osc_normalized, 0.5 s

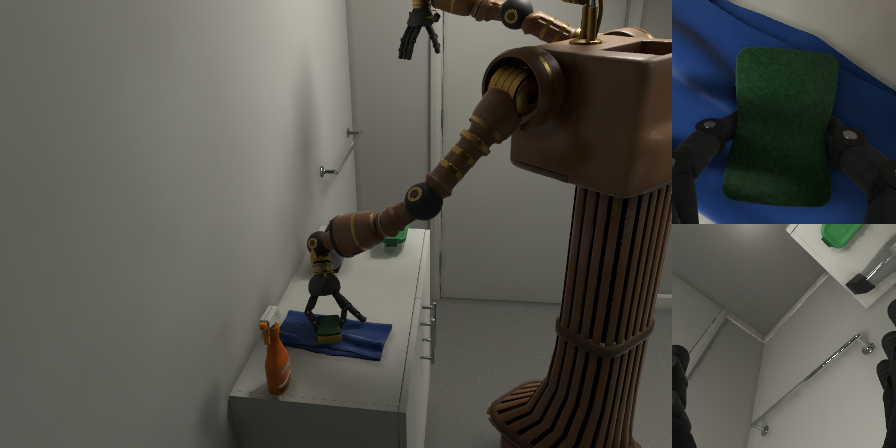R 666 31 662, 0 0 -100, 0 100 0, 126, tips 0 -75 145, 23 74 147, 0 74 147, -23 74 147. L 263 728 36, -52 28 -81, 47 88 0, 42, tips 0 30 146, 23 -99 132, 0 -30 148, -23 -100 132. Camera -884 1375 946, 78 -47 -41, -54 -84 -7

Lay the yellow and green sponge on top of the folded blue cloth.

[0.009, 0.019, -0.002, 0.000, 0.000, 0.008, -1.00, 0.000, 0.000, 0.000, 0.000, 0.000, 0.000, 0.000, 0.000, 0.000, 0.000, 0.000, 0.000, -0.014, 0.004, -0.002, 0.000, 0.000, 0.008, -0.35, 0.000, 0.148, -0.002, 0.000, -0.006, 0.000, 0.000, -0.160, -0.002, 0.000, 0.000, 0.000]
